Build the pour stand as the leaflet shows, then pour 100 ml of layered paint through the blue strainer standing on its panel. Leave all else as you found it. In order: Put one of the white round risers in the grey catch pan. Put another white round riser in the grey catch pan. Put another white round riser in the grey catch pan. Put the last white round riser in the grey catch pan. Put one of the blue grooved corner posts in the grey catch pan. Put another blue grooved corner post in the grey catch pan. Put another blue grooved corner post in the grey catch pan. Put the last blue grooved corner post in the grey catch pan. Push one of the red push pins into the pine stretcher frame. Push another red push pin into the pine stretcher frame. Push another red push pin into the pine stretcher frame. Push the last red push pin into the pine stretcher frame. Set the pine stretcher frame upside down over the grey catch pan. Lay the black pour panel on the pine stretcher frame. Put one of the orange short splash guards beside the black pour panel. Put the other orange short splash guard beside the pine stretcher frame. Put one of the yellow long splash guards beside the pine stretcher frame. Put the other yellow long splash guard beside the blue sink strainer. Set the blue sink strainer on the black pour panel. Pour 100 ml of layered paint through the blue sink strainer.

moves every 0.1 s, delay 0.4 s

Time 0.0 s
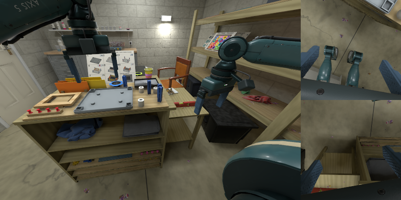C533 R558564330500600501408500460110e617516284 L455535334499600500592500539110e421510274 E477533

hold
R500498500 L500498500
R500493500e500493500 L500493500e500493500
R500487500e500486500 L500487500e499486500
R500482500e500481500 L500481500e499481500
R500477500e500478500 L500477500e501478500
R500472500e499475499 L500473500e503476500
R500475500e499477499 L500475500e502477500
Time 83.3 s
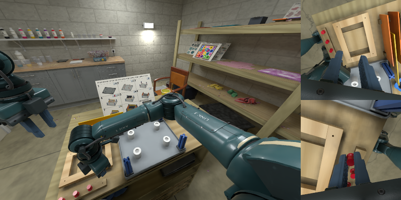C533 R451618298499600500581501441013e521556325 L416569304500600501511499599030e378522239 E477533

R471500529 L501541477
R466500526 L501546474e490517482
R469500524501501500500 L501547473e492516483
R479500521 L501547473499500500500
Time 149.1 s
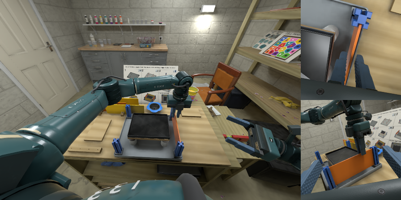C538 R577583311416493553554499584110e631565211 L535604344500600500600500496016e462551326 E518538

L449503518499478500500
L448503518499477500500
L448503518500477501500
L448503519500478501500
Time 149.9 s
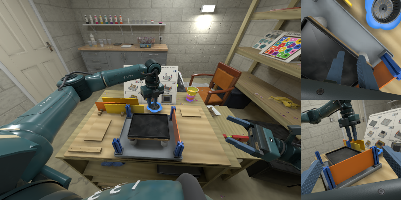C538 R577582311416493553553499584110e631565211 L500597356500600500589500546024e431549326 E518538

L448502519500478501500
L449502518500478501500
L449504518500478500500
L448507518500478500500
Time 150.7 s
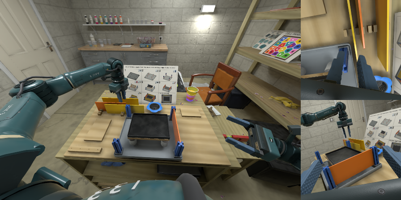C538 R577583311416493553554499584110e631565211 L454599372500600500539500592024e406549315 E518538

L488503504501495500500
L497501501
L500500500
hold
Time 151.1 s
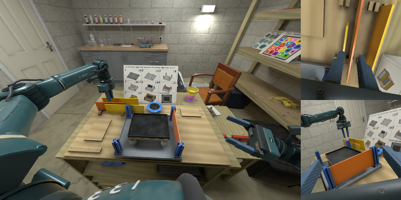C538 R577582311416493553554499584110e631565211 L434603379500600499510501600024e402550312 E518538

L501500500500500501488
L503503500
L505507501
L506511501
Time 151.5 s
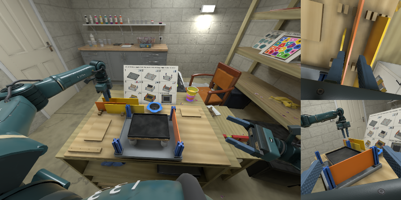C538 R577582311416493553554499584110e631565211 L431604380500600500505500600024e401550312 E518538

L506514501
L503516500
L501515499
L500511500
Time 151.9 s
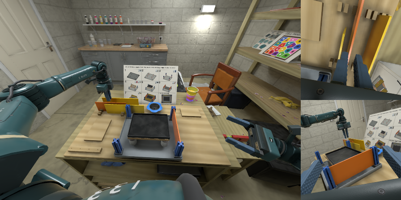C538 R577582311416493553554499584110e631565211 L432605381499600500505500600012e402550312 E518538

L500507500
hold
L500501500
L500500500500500499488
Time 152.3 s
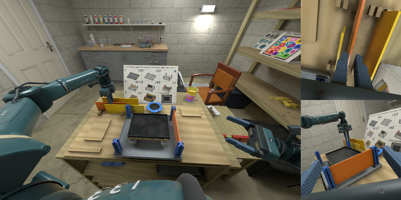C538 R577582311416493553554499584110e631565211 L434612381499600500505500600012e403553312 E518538

hold
L500500500500500500500
L500500500
hold
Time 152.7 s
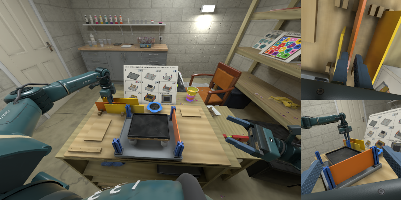C538 R577582311416493553554499584110e631565211 L434614381499600500505500600012e403553312 E518538

hold
L500500500
hold
hold
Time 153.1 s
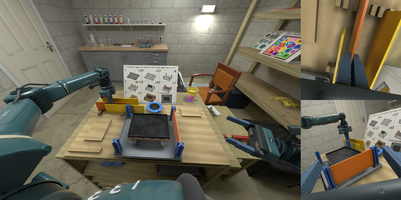C538 R577582311416493553554499584110e631565211 L434614380500600500505500600003e403553312 E518538

L500494500
L500486500
L500472500
L500461500
L500453499500501500500
L501450497500503500500
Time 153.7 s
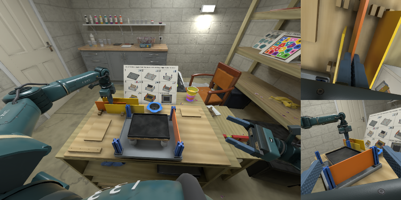C538 R577582311416493553554499584110e631565211 L434612380500600500505500600003e402553312 E518538

L504459491499510500500
L508470483499518500500
L512481474500526500500
L514488469500531500500
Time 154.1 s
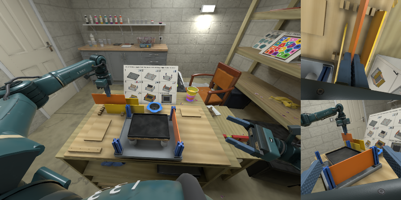C538 R577582311416493553554499584110e631565211 L434594380500600500506500600003e402548312 E518538

L514492467499533500500
L515493467499534500500e487497490
L515492466499534500500e490495490
L515492466499534500500
